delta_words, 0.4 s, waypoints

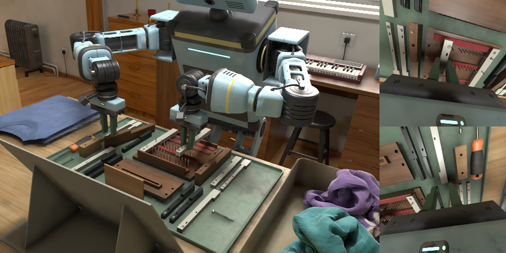R -242 556 1059, 0 100 1, -85 0 52, 28. L 21 555 987, -1 100 0, -85 -1 52, 15. Base. Camera 649, 2 44 90, 100 -5 0

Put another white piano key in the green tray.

R right 80 up 1 away 1 tipaway 0 L right 121 down 4 near 74 tipaway 0 close 14 B500500500
